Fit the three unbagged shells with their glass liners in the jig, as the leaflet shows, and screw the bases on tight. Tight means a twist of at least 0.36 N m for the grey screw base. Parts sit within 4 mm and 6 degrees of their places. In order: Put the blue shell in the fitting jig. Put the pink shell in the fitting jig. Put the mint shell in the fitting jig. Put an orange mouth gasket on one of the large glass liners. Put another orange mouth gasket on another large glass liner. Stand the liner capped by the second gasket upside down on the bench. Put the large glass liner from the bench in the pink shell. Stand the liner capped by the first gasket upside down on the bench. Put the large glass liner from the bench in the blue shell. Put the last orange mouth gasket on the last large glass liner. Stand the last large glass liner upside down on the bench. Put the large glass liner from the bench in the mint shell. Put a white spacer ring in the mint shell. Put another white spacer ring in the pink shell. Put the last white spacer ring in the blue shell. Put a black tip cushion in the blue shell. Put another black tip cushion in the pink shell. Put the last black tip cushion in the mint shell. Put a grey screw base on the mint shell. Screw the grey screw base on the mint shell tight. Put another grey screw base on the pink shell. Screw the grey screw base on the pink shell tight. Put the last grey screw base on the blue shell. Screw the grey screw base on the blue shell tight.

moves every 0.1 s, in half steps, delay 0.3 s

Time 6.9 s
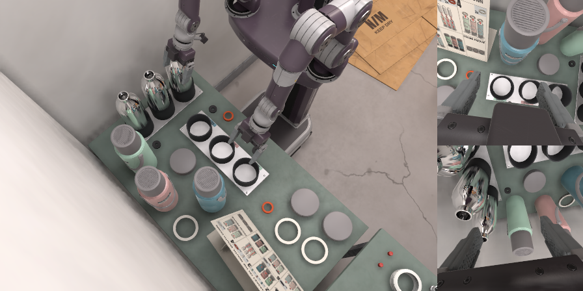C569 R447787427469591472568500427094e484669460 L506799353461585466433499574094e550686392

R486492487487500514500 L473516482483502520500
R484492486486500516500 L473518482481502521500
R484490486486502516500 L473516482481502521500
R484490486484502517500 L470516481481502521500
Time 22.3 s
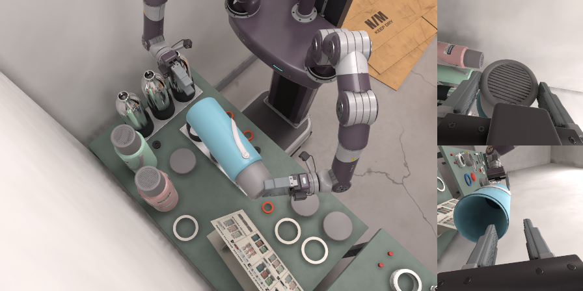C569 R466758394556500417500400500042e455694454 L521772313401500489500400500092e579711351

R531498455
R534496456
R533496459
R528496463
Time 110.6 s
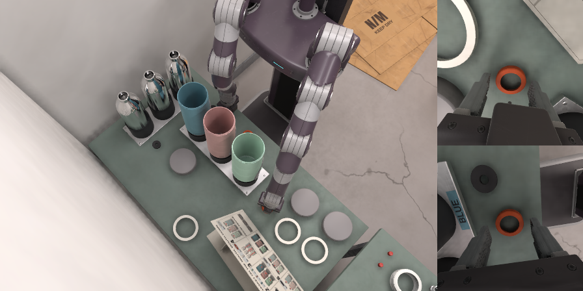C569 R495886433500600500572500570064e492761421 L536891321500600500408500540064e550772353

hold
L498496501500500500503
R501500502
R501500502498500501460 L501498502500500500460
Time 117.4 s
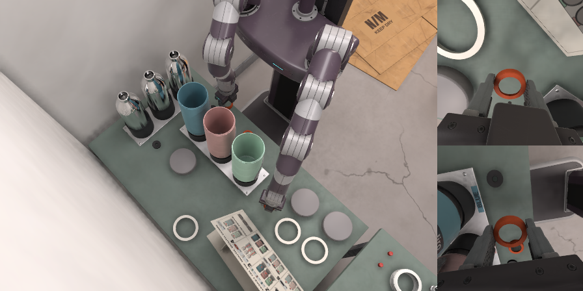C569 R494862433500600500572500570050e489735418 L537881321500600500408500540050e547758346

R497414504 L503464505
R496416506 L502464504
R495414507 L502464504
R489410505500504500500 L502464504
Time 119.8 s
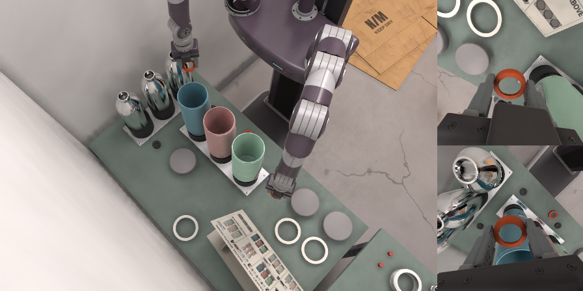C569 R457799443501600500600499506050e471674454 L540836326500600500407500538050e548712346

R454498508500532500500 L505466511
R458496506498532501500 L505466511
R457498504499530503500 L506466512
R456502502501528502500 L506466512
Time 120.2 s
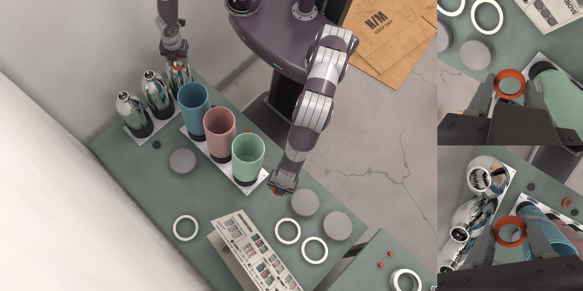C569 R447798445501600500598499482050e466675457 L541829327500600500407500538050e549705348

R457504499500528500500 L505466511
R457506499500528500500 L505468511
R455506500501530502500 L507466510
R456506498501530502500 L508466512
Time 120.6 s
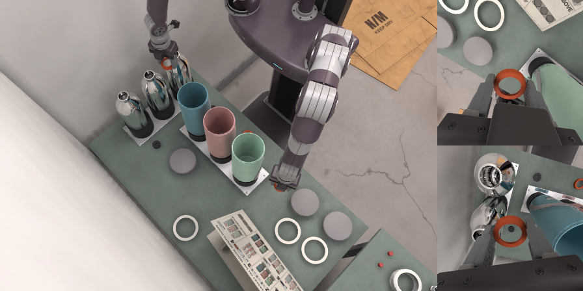C569 R438798445500600500593500462050e462677459 L542823329500600500407500538050e551698351

R456508498499530503500 L509466513
R458510497498530501500 L506466512500498500500
R458510497500528500500 L506466512
R464508496501524502500 L505472511
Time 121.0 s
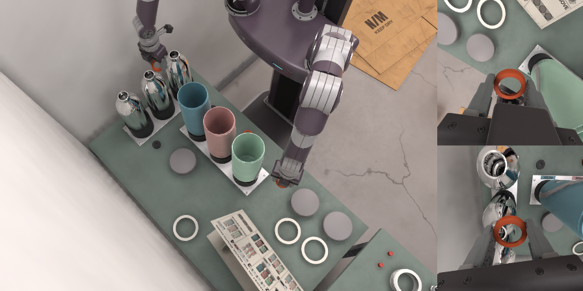C569 R428800445501600501580500440050e457681459 L544815331500600500407500538050e552692354

R476506497499516503500 L504482507
R488502499498508501500 L503490505
R498498501500504500500
R501498502
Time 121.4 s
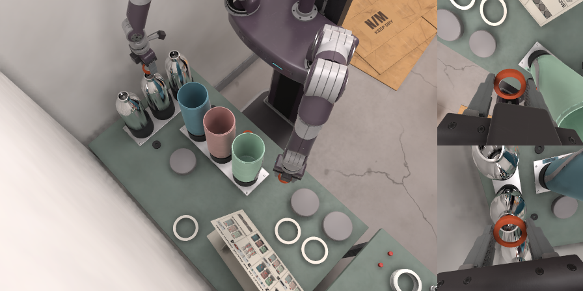C569 R419802444501600500566500425050e453686459 L545808333500600499407500537050e554686358

hold
hold
hold
L503498501
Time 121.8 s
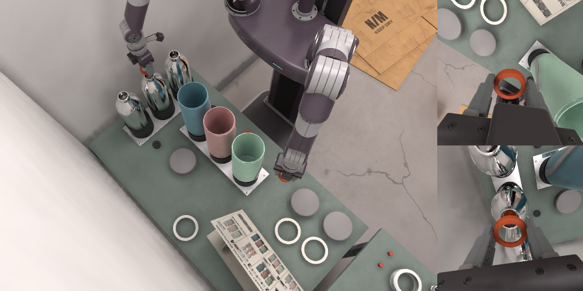C569 R417803444501600500563500422050e452687459 L545807334500600500407500537050e554685359

R503498501
L503500501
R503498501
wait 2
R504502503
R504508503
R502514504
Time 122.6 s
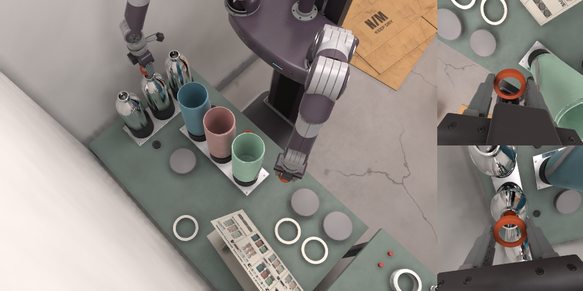C569 R417803443501600500563500422050e452687459 L545807334500600500407500537050e554685358

R501520502
R501524502
R501524502
R501518502
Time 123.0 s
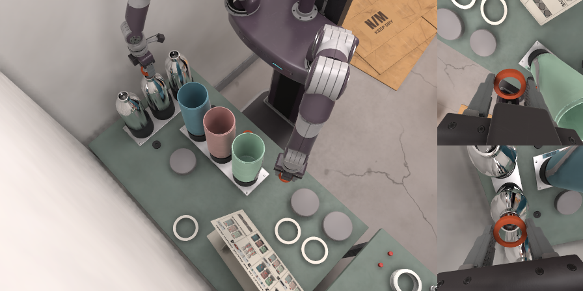C569 R417805444501600500563500422050e451688458 L545807334500600500407500537050e554685358

R501508502499500503500
R503502501
hold
hold
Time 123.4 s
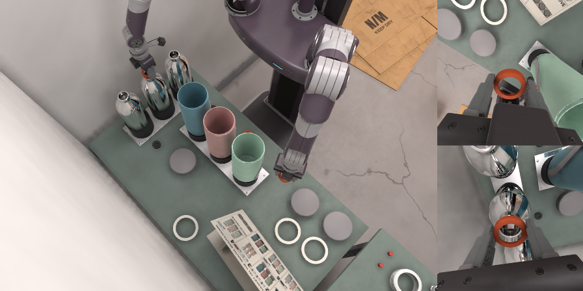C569 R417810444500600500563500422050e449692457 L545807334500600500407500537050e554685358

hold
R501500502
R501502502
R501502502
R501502502
R501504502
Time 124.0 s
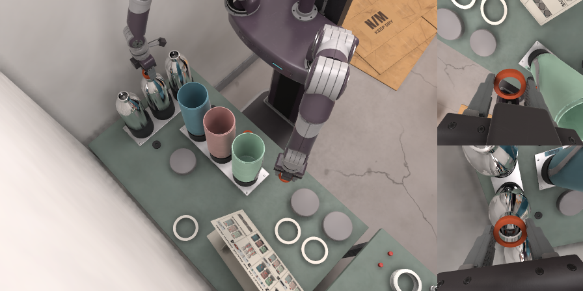C569 R417810444500600500563500422050e449692457 L545807334500600500407500537050e554685358

R502504504
R501504502
R501502502
R501502502
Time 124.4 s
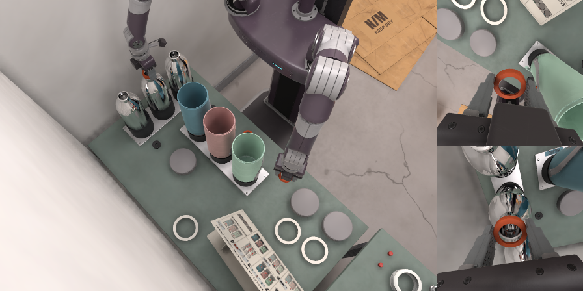C569 R417811444500600500563500422050e448693457 L545807334500600500407500537050e554685358

R503502501
R503504501
hold
R501502502
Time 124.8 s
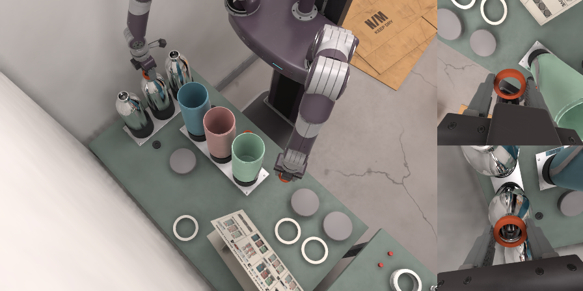C569 R417813444500600500563500422050e448694457 L545807334500600500407500537050e554685358

R501504502
R503506501
hold
R503502501
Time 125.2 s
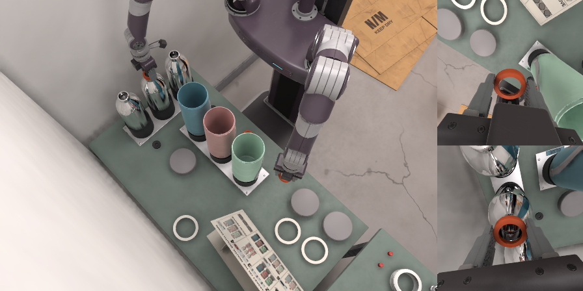C569 R417813444500600500563500422050e448694457 L545807334500600500407500537050e554685358

R503502501
R501504502
R501504502
R501504502
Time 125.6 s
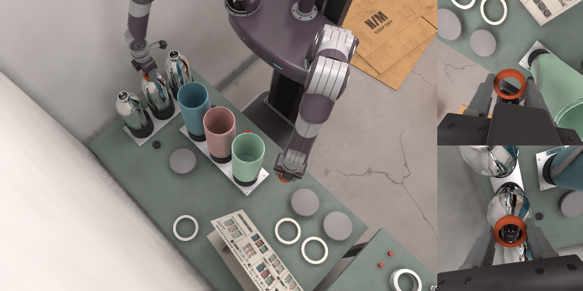C569 R417814444500600500563500422050e447695457 L545807334500600500407500537050e554685358

hold
R503498501
hold
hold
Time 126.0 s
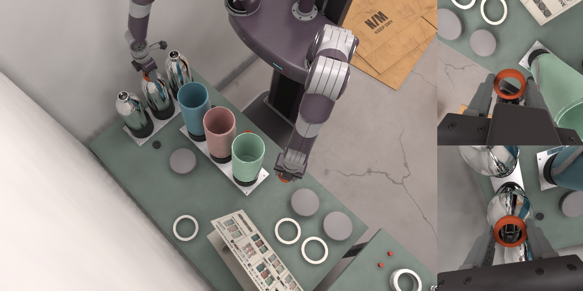C569 R417815444499600500563501422050e447696456 L545807334500600500407500537050e554685358

hold
hold
hold
R503498501499500498500
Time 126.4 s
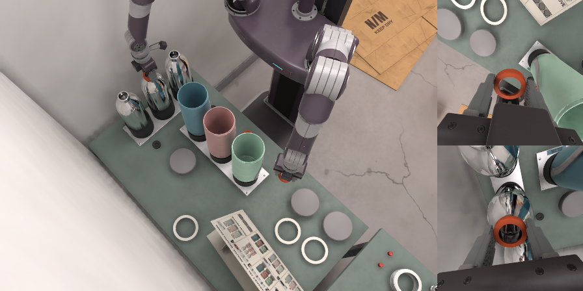C569 R417815444499600500563501422050e447696456 L545807334500600500407500537050e554685358

R503496501
R503494501
hold
R503492501
R503490501
R501490502
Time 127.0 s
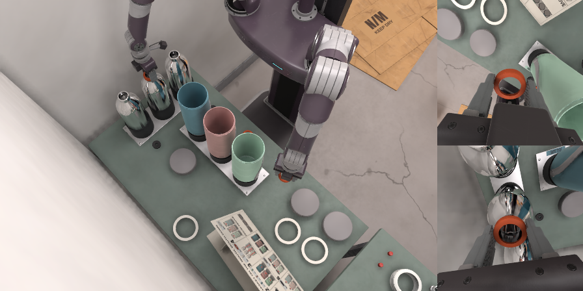C569 R417815444500600500563500422050e447696457 L545807334500600500407500537050e554685358

R501492502
R501492502
R501490502
hold
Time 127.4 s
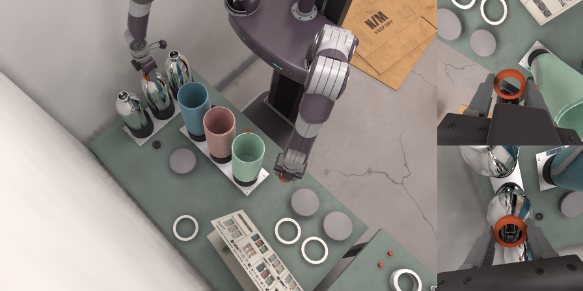C569 R417814444500600500563500422050e447695457 L545807334500600500407500537050e554685358

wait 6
R503498501
R503500501
R503500501
R503502501
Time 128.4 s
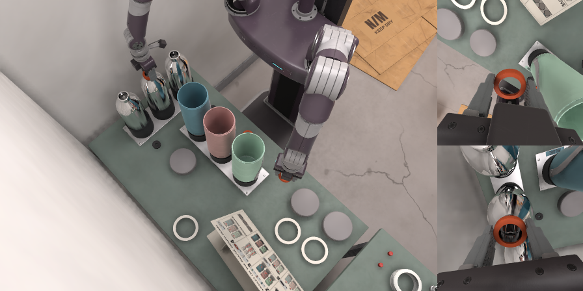C569 R417813444500600500563500422050e448694457 L545807334500600500407500537050e554685358

hold
R503500501
hold
R503498501
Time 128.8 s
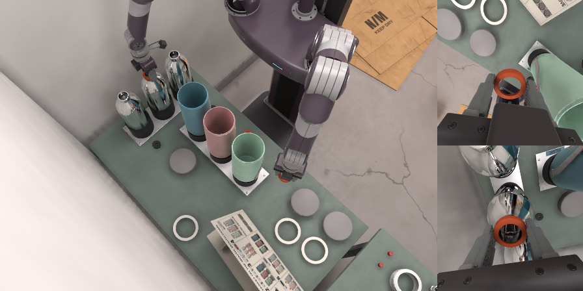C569 R417814444500600500563500422050e447695457 L545807334500600500407500537050e554685358

R503498501
hold
hold
hold
hold
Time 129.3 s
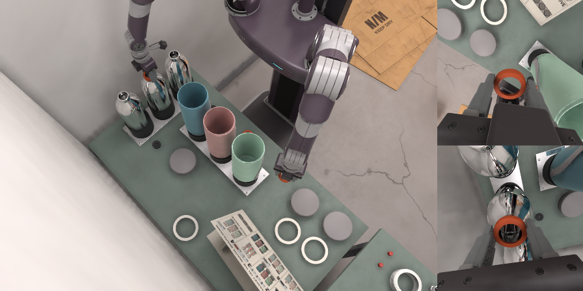C569 R417815444500600500563500422050e447696457 L545807334500600500407500537050e554685358

R501498502499500498505
hold
R503496501500500500520
R503492501
R501474502
R501446502
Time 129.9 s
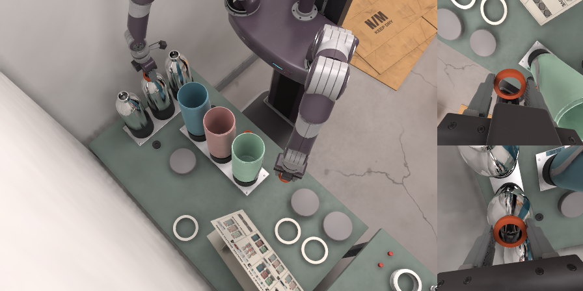C569 R417815444500600500563500422050e447696457 L545807334500600500407500537050e554685358

R503432501
R508434498
R519440493
R528448485
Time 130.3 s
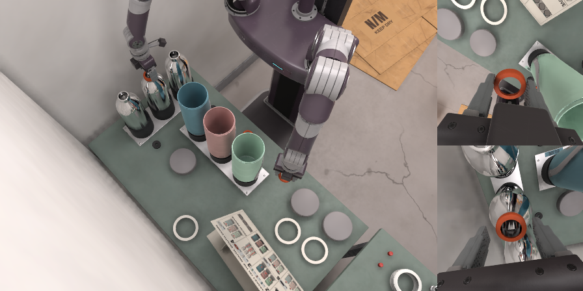C569 R417809444500600500563500422070e449691458 L545807334500600500407500537050e554685358

R530458485
R526472489
R517484494
hold
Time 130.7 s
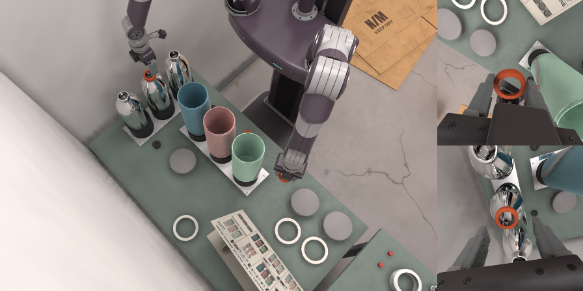C569 R421796442500600500563500422070e457682459 L545807334500600500407500537050e554685358

hold
hold
hold
B499500500
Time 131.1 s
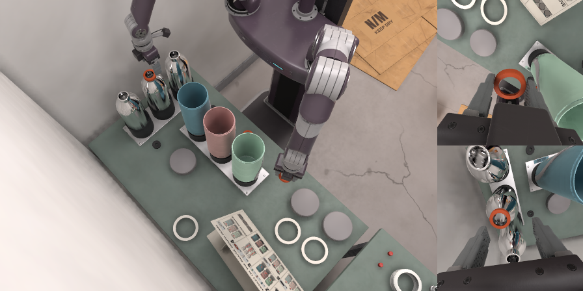C569 R424793440500600500563500422070e460678458 L545807334500600500407500537050e554685358

B491500500
B478500500
B463500500
B452500500
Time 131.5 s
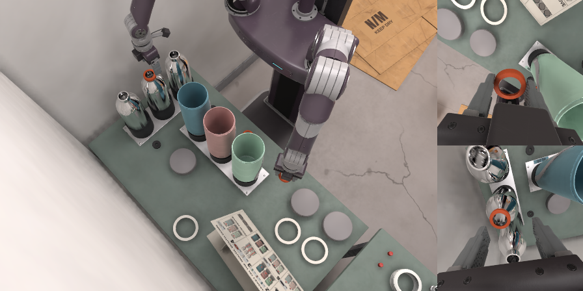C569 R424793440500600500563500422070e460678459 L545807334500600500407500537050e554685358

B446500500
B445500500
B451500499
B461500499
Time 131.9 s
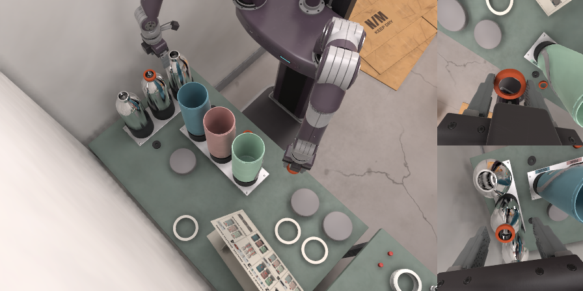C569 R432793448501600500563500422070e471678469 L553807341501600500407501537050e565684369

B476500500
hold
hold
hold
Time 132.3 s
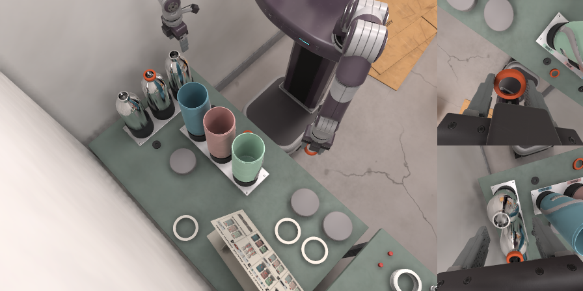C569 R450792466500600500563500422070e485679483 L571807359500600499407500537050e579685383

hold
hold
hold
hold
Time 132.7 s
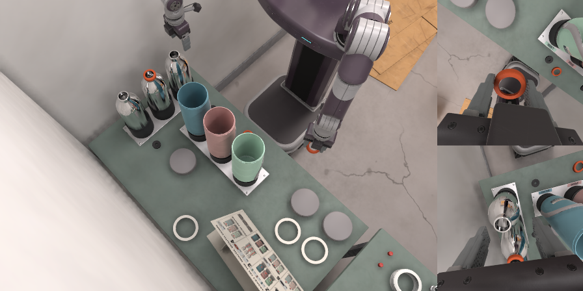C569 R451793466501600500563500422070e487679485 L571807360501600500407500537050e581685384

hold
hold
hold
R504498494497498504500 L496488506500504500500
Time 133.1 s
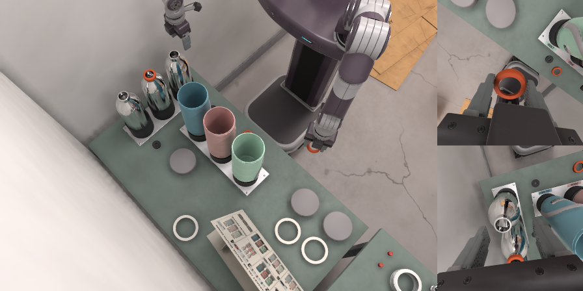C569 R451792467500600500563500422070e487678485 L572807360500600500407500537050e581685385

R504498482496496506500 L491476513500510500500
R504498464493492513500 L479458520500516500500
R504498446489490519500 L467444524500522500500
R507498438488488520500 L462436526503528501500
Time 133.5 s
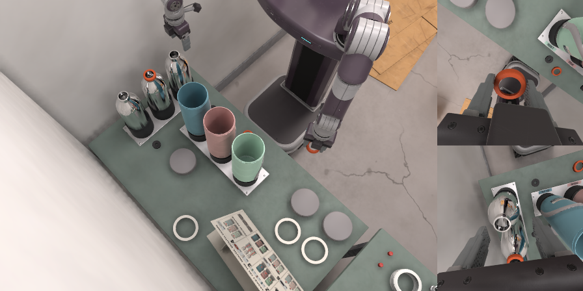C569 R451793466500600499563500423070e487678484 L571806360500600500407500538050e581684385

R513496437485488519500 L459438525503530501500
R517496437483488520500 L457444526503530501500
R521494440483488520500 L457452526501528502500
R524494441483488520500 L457464526500528500500
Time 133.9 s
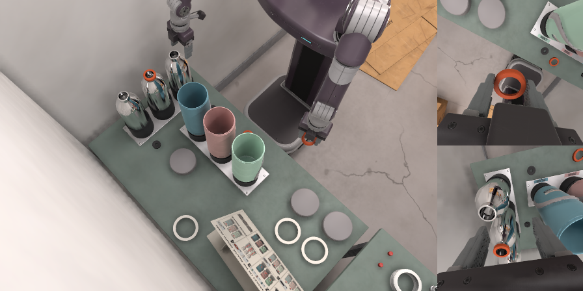C569 R452793455488599493568503427070e491678480 L565796365500600499415501552050e579676394

R526494442482488518500 L459476525502528499500
R531492442482488518500e535508489 L458482524501528502500
R534488440481486516500 L456484525501528502500e482496518
R537486441480486514500e533506490 L456484527500530500500
